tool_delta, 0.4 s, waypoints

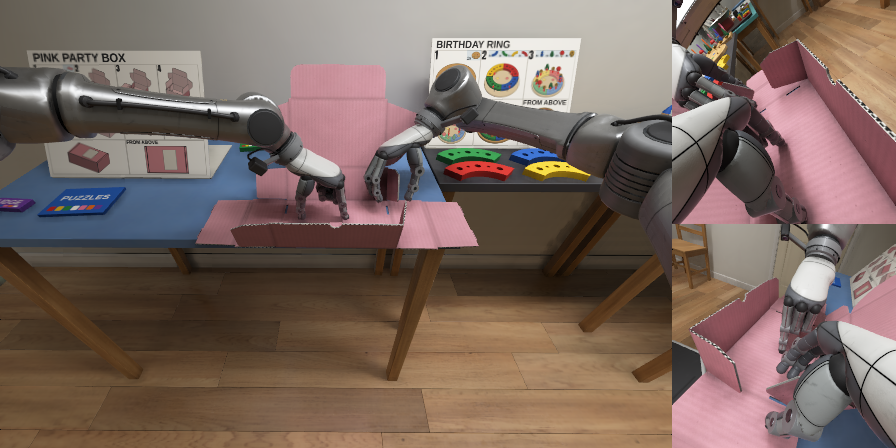R 124 359 501, -2 93 -36, -100 -3 -4, 48, tips 13 19 134, 25 83 136, 6 83 135, -12 84 132. L -25 388 469, 0 100 0, -100 0 -8, 53, tips 11 -3 135, 16 -96 138, 7 -48 69, -11 -46 62. Base. Head 0 41. Camera 1206, 0 66 75, 100 0 0

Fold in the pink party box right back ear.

R500500502500500500496t500503500i500496500m500498500r500497500 L501502510501500500498t499500500i501498499m500500500r500499499 B500500500
